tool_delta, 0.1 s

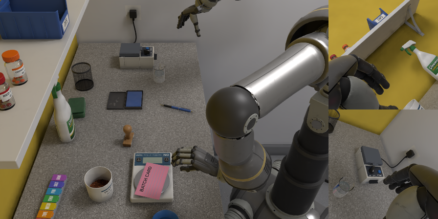R 95 591 1162, 0 100 0, -71 0 70, 81, tips 13 -10 103, 18 89 104, 3 89 105, -11 90 102, -24 88 86. L 45 710 598, -77 60 20, 54 79 -30, 26, tips 12 -20 105, 17 -59 105, 4 -58 105, -10 -59 102, -23 -60 92. Camera 863, 0 65 76, 100 0 0

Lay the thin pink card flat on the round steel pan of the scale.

done
